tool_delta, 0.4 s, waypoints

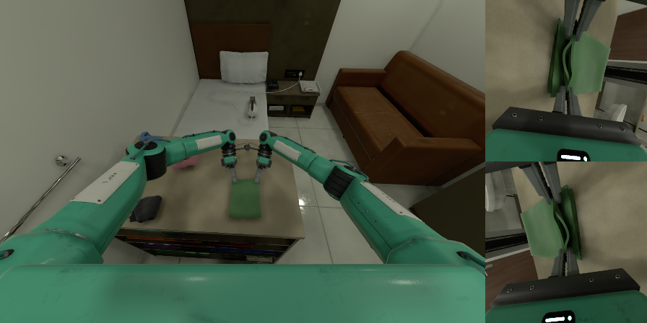R 69 674 443, -26 73 -64, 4 67 75, 5. L -40 673 444, 19 72 -66, -5 -67 -74, 5. Base. Head 0 50. Camera 1506, 0 77 64, 100 0 0

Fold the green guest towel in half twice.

R501503498499500500495 L501497498501499500495 B500500500
